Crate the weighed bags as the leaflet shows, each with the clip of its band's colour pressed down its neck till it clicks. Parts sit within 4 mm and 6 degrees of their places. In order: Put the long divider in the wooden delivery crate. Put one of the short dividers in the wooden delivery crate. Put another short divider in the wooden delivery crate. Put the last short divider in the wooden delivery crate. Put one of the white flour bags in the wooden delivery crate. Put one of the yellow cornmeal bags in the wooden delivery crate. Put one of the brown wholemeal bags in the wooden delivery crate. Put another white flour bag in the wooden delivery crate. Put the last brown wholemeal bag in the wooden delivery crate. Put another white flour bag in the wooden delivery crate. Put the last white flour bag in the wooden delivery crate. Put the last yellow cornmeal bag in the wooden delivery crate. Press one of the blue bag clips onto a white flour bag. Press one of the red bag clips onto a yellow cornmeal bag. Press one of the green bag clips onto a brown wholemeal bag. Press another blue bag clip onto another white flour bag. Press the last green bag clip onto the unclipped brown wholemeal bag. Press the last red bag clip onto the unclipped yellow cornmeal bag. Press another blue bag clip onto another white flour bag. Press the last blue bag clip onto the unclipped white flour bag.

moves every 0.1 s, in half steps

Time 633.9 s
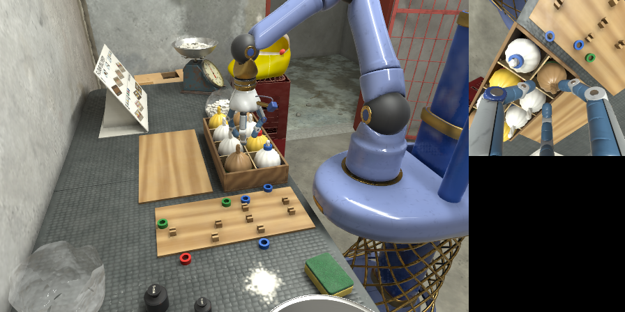C532 R509620465502600502408503461044t500470646i526515647m474515647e576521486

R459534404498468501500e418522493
R461540407498470501500e416528487
R463548413498472501500e415534483
R464556420501472502500e415540480
R471564438500478503500
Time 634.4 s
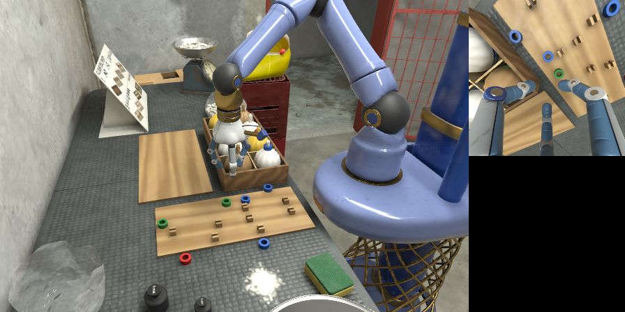C532 R498631442502600503422503437044t500470646i526515647m474515647e553530483

R480568457498486501500
R490558479498494501500
R496544495
R501524502
hold
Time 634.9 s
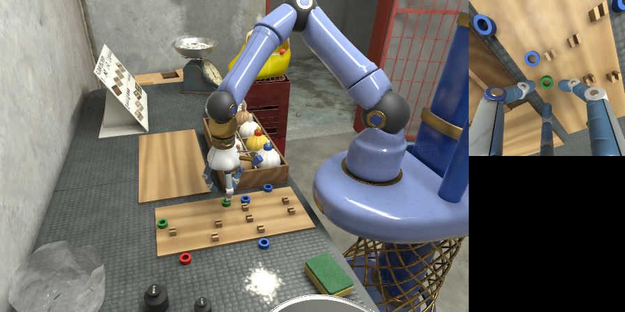C532 R495645436501600503426503432044t500471646i526515647m474515647e543537480

hold
hold
hold
hold
hold
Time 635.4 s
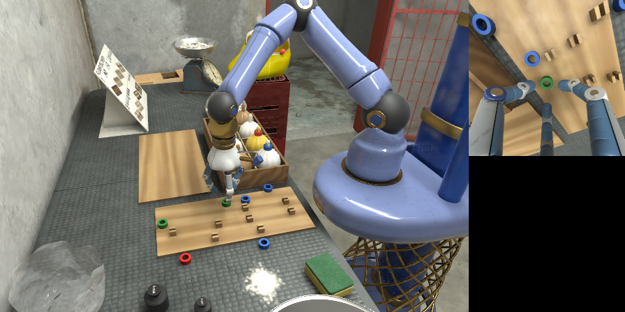C532 R495645436501600503426502432044t500470646i526515647m474515647e543536480

hold
hold
hold
R501524502t500504501i496497500m505497500
R501546502e477524501
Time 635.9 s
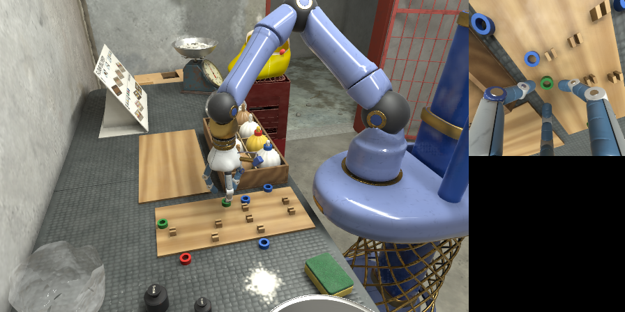C532 R496647436501600503426502432043t500471646i525515647m475515647e542537480

R500546500500498500500t500504500i496498500m505497500e477526504
R501532502t500506500i495498500m505497500
R503516500t500506500i495498500m505497500
Rt500505500i495497500m505497500
Rt500506500i496497500m505497500
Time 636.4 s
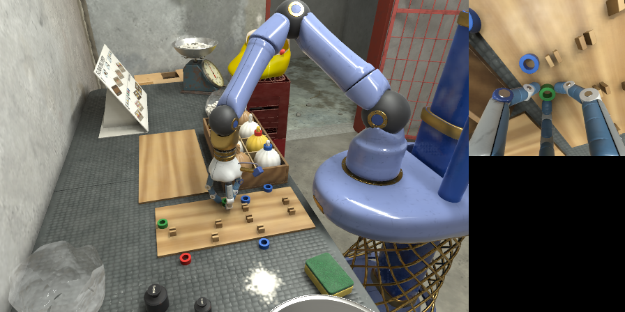C532 R496654436501600503427502432027t500479647i519511647m482511647e539541481

Rt500506500i495497500m505497500
Rt500501500i498499500m503498500
Rt500504498i494496497m507496497
Rt500509495i488493493m512493493
Rt500513494i484491491m516491491
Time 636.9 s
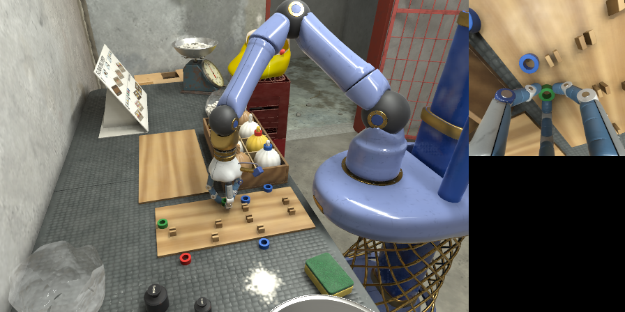C532 R496654436500600503427502432021t500482647i516509647m484509647e539541480

R500496500t500512494i485492492
R500486500
R503468503
R505452509
R508434525
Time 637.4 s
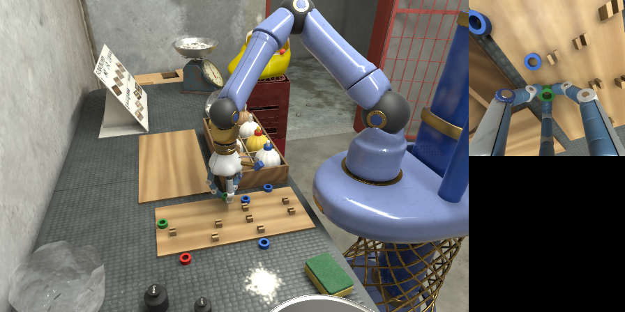C532 R496648437501600503427502432020t500483646i516509646m484510646e542537481

R510420543e562462524
R516416560e574464529
R521418571e581464528
R523426580e582470525
R523432583e577476524
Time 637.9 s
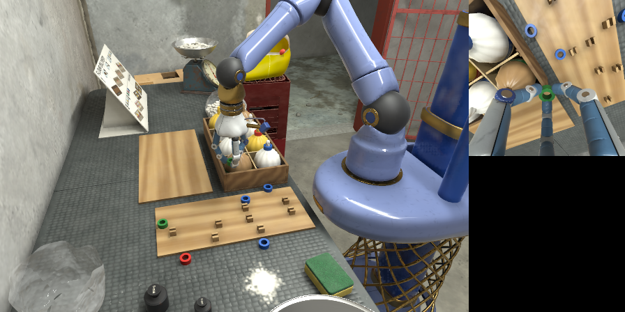C532 R501627453500600503427502432020t500483646i516509646m484510646e562527487

R520446577e566486520
R516462565e550492516
R512488545i485494493m515490492e527500514
R508512525
R503516510
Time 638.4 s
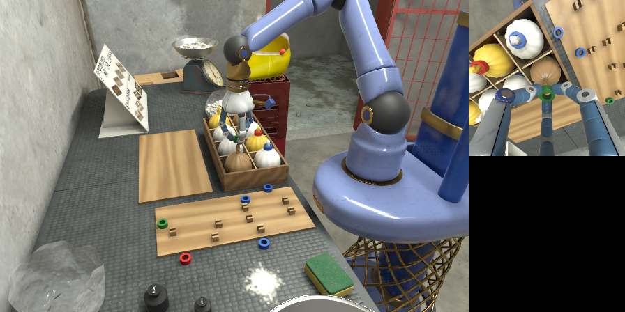C532 R505620467501600502427502432020t500483646i515509646m484509647e573526492

hold
R500500500
hold
hold
hold
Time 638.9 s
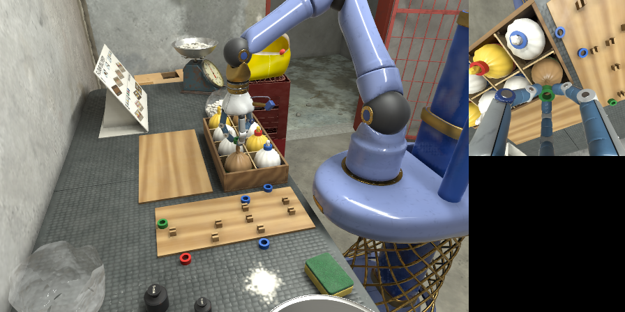C532 R505621468501600503427502432020t500483646i515509646m483509647e573526492

hold
hold
hold
R500502500500500503500
R503506500498500507500
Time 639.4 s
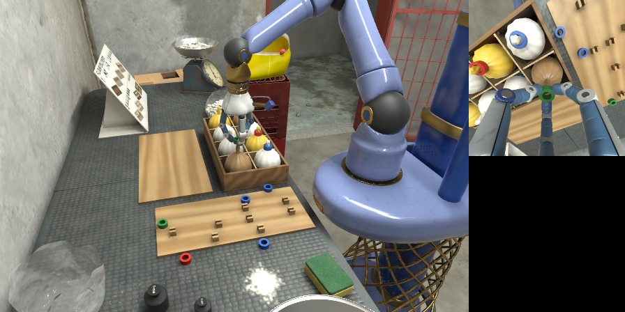C532 R505621468500600503427502432020t500483646i515509646m483509647e573526492

R503512500
R503516500
R497522500
R500524500
R500526500
